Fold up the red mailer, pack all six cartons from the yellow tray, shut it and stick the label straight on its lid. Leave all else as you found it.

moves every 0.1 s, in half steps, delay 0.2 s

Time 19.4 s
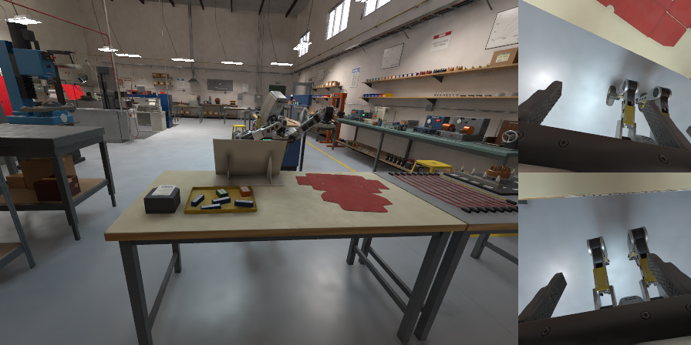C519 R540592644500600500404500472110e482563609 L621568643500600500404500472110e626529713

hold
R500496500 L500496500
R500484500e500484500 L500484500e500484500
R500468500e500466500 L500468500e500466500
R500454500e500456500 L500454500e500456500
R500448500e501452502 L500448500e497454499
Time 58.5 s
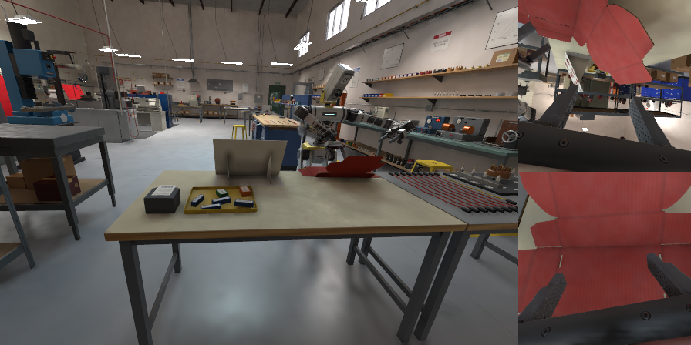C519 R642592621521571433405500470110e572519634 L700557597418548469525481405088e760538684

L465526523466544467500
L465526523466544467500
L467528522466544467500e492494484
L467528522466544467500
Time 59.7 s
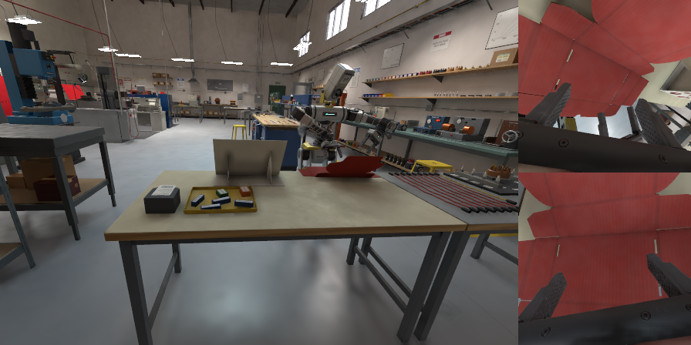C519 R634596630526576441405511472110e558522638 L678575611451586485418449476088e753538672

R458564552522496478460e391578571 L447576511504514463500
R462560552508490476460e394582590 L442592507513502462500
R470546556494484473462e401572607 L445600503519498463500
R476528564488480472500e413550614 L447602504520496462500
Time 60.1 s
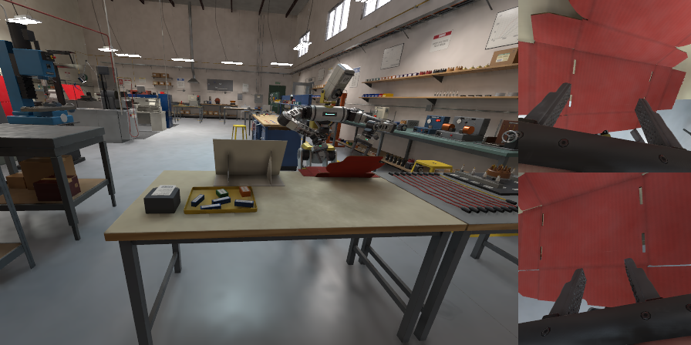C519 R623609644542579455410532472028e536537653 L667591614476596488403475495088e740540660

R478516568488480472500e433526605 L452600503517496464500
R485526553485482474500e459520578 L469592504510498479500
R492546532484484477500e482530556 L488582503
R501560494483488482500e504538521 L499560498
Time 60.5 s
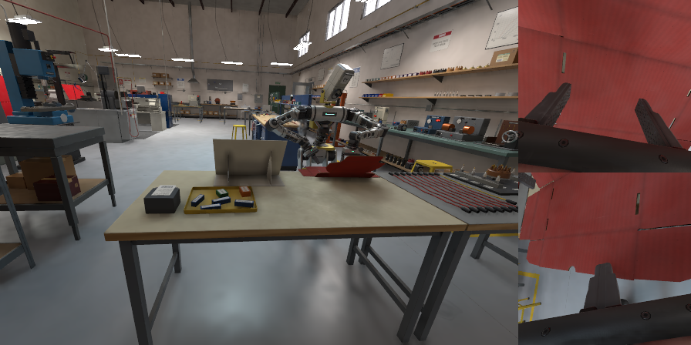C519 R619614657561565456421545458000e522545675 L657611615499600500400499492088e719547651

R503562464483492489500 L499536498
R505540468 L502526499
hold
R499500496500500500500
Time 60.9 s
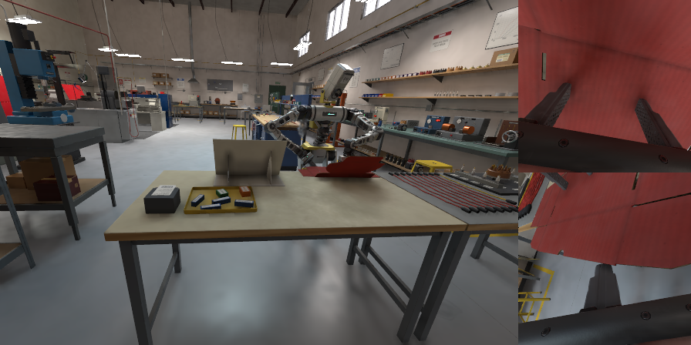C519 R619627655571553454430548446000e524553677 L657620615500600500400500491088e717550651

hold
R501500497
R502496496
R501470494499502503500 L500526500500500500500
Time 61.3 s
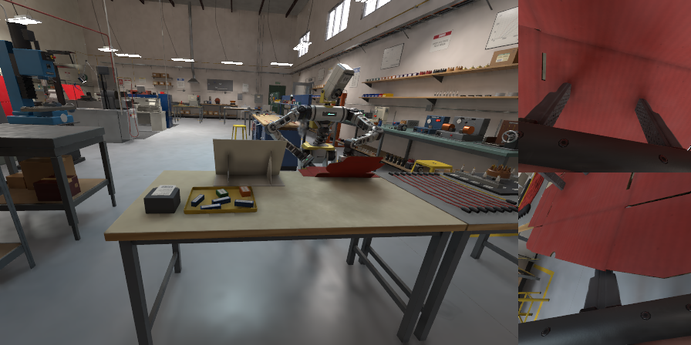C519 R619627655572552454430547446000e524553677 L657620615500600500400500491088e717550651

R502444489499506506500
R508438480500518514500
R515444473499528524500e528498452
R522460464503530534500
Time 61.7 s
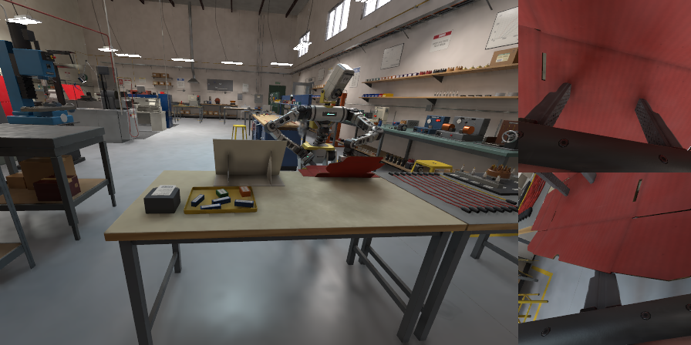C519 R619619654567555451426545449000e523549676 L657620615500600500400500491088e717550651

R523474456509530539500 L501526502
R519474456512532540500
R514470459512530540500
R510478454513526537500e590500430
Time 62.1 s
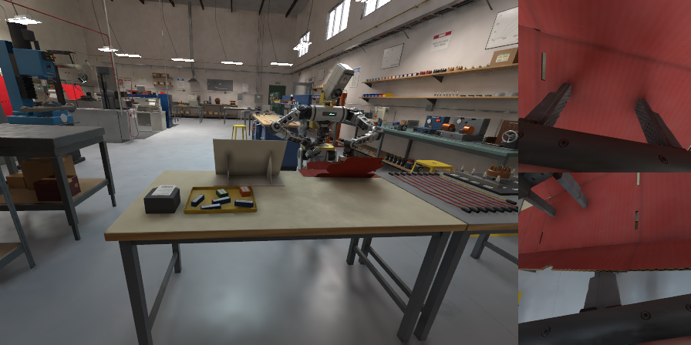C519 R623612647538572442408525471000e537553659 L656619614500600499400500491088e717550651

R508490447513524534500
R508506437513516523500
R508520432511506509500
R504518449506502501500
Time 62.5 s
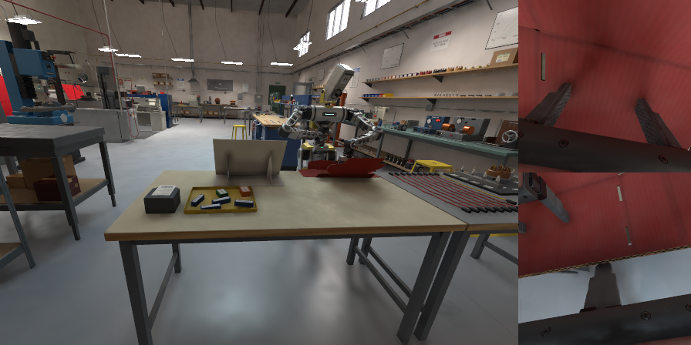C519 R625608638507584447401502489000e552552648 L656620614500600499400500490088e716550651

R500508478
R496492519491498494500
R491480559484494487500e478510517
R476492572483498492500
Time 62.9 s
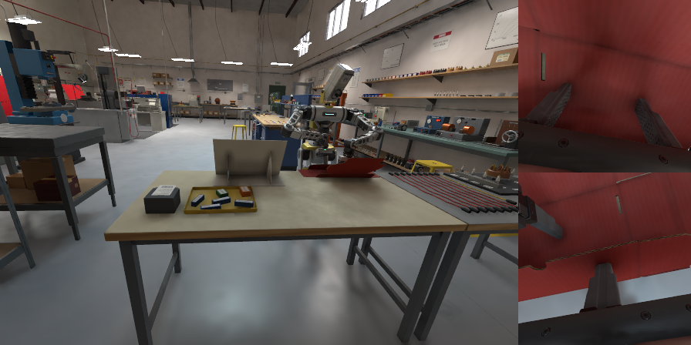C519 R625610632506586450400501490000e551552648 L656620614500600499400500491087e717550651

R461512560485504503500
R446536538499498496500
R435552515515486480500e382450565
R423544503522480471500e368412583
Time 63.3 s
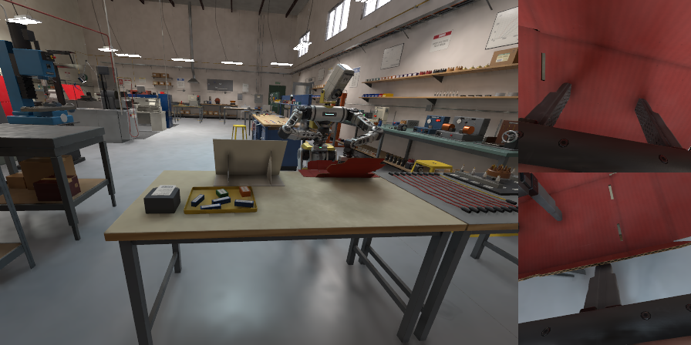C519 R619611646510580441401503488000e544555655 L656620614500600499400500491087e716550651

R416516503519480471500e375400608
R415494506515482473500e395406628
R426488501512486475500e428428623
R437490496509488477500
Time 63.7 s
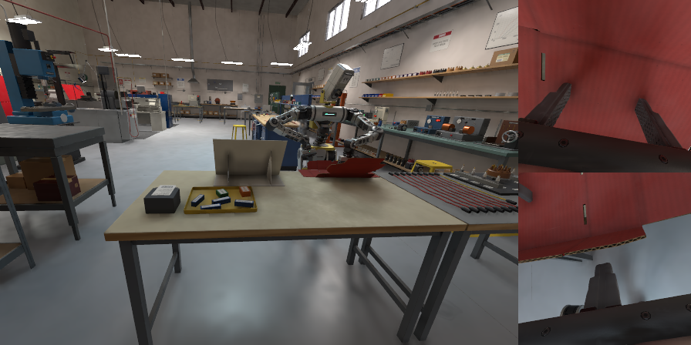C519 R601617648533583455406525477000e517535678 L656620614500600499400500491087e717550651

R445490493507488481500
R464490493503492486500
hold
R499502496500500500500
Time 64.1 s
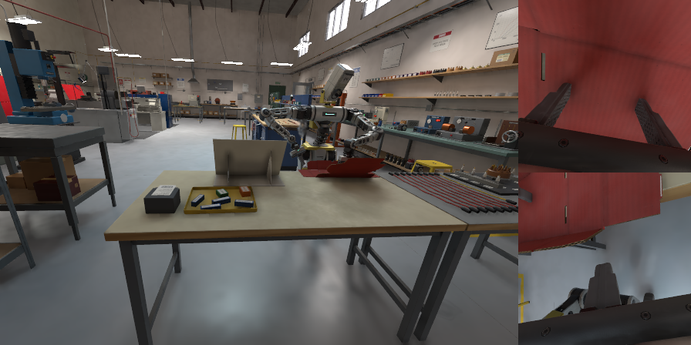C519 R587614648551578463414542470000e511526696 L656620614500600499400500491087e717550651

R501502497
R502500496
R522496483501496497500
R546490464501494494500
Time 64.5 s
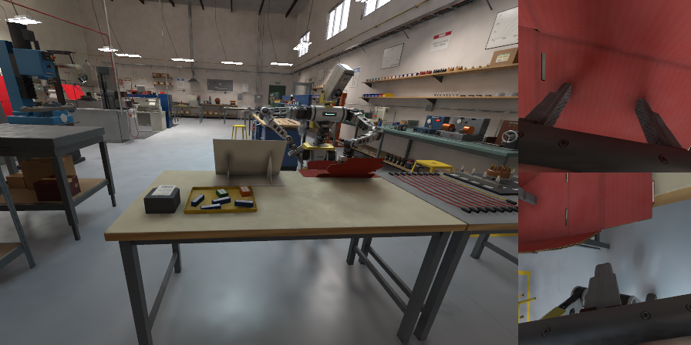C519 R587614648551578463414542470000e511526696 L656620614500600499400500491087e717550651

R555490463501496494500
R553490472
R542484465501500502500
R532472450503500505500
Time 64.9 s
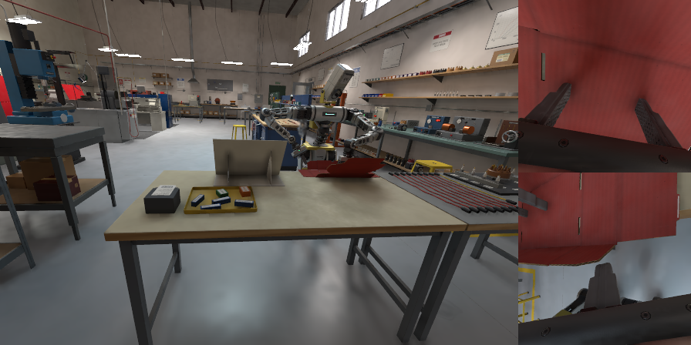C519 R598612641554576465416544468000e514529685 L656620614500600499400500491087e717550651

R537470447507502507500
R550476457509506511500
R560484474516506516500
R564492488521506520500
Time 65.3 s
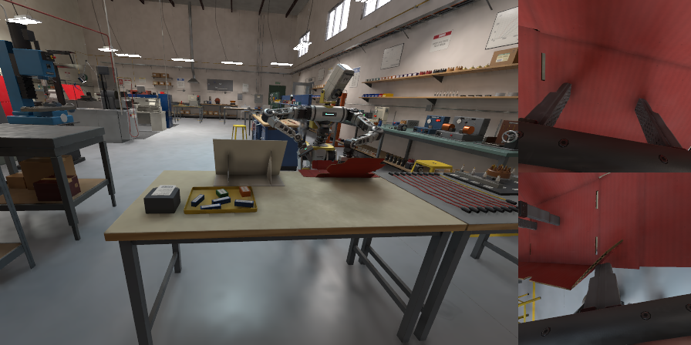C519 R605606632550580467414542470000e520529671 L656620614500600499400500491087e717550651

R565502504528508524500
R563510523534508530500
R552520542535504527500
R537528555531502520500
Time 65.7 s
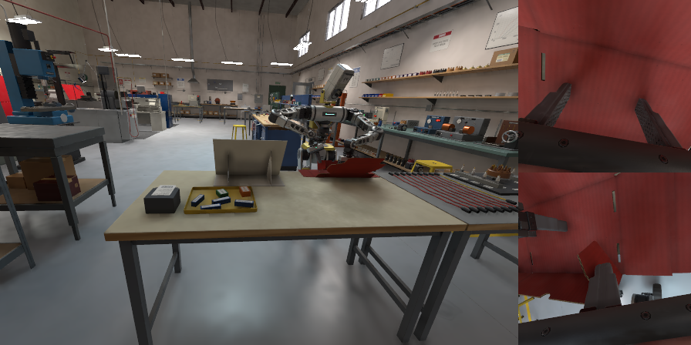C519 R619605631534592481407531482000e537528650 L656620614500600499400500491087e717550651

R518524541521502513500
R507510514
hold
hold
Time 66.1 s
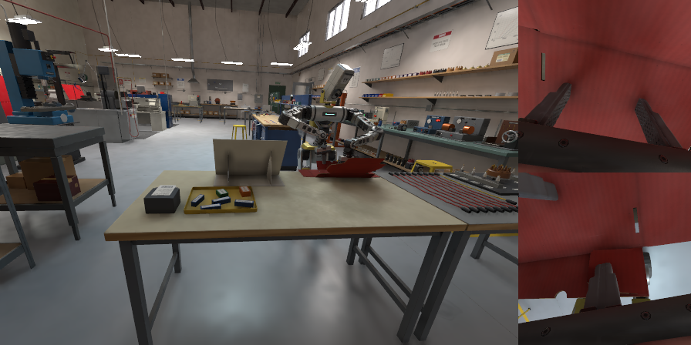C519 R626610640521598498403520489000e547529643 L656620614500600499400500491087e716550651

hold
hold
R499504496
hold
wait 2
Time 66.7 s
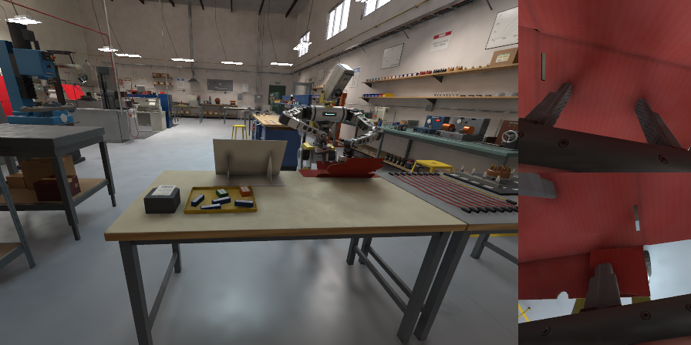C519 R626610640521598498403521489000e547530643 L656620614500600499400500491087e717550651

R501502497
R497500492499500498500
R478484464482498488500e456486524
R455470436466496475500e417482556
R431480447462494468500e390496591
R418496471464492468500e391504611
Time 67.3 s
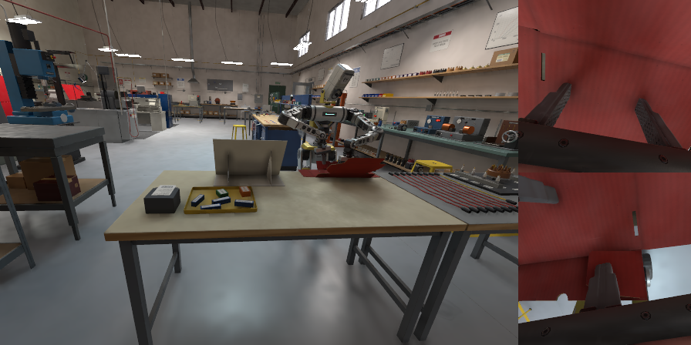C519 R621606633530594486405528484000e538527650 L656620614500600499400500491087e716550651

R419504472475492473500
R432504459487492477500
R452504443496494483500
R470502433502496489500e503488493
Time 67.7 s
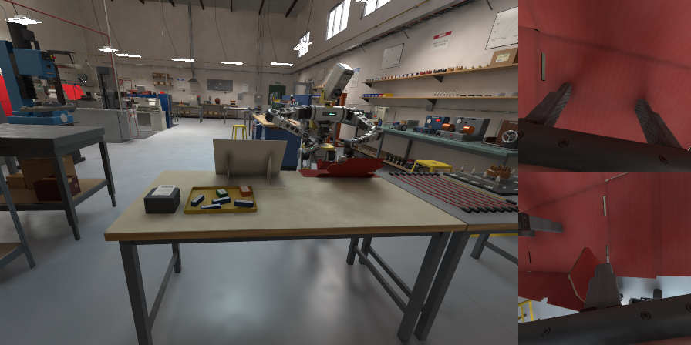C519 R605606627548583471413541473000e520526670 L656620614500600499400500491087e716550651

R477500426506496491500e508508487
R479502418509496489500e513532484
R478506414511494488500e520542477
R485514406512496492500
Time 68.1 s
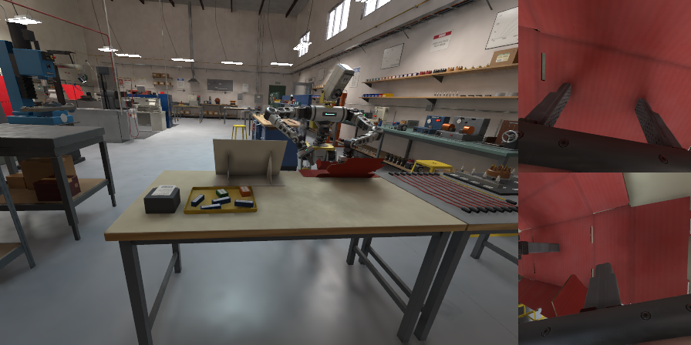C519 R598606613557578474418550471000e521528668 L656620614500600499400500491087e717550651

R495524402511498498500
R501534401510500501500
R505540403510500501500
R519536425509496489500
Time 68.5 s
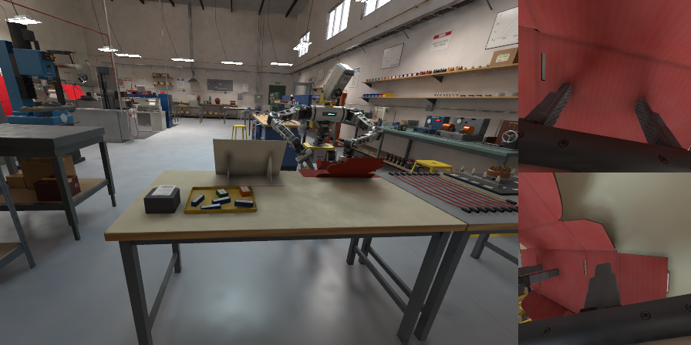C519 R595609592561577482422556474000e532537657 L656620614500600499400500491087e716550651

R535530452509494474500
R535514488503494476500
R525496519493496486500
R511480534487502502500e438474530
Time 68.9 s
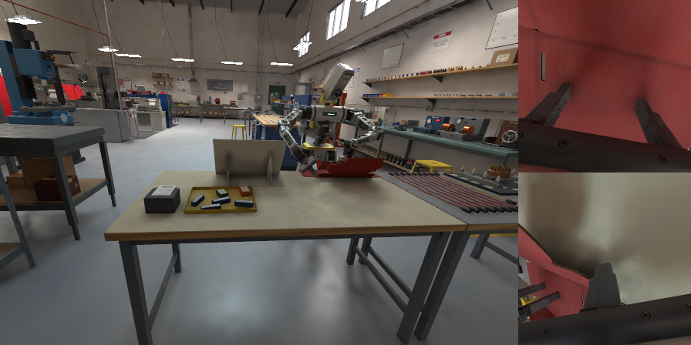C519 R600616579571569490431568475000e548548648 L656620614500600499400500491087e716550651

R508472540486506514500e431448530
R513468542483508521500
R526470543483510526500
R538472539487510523500
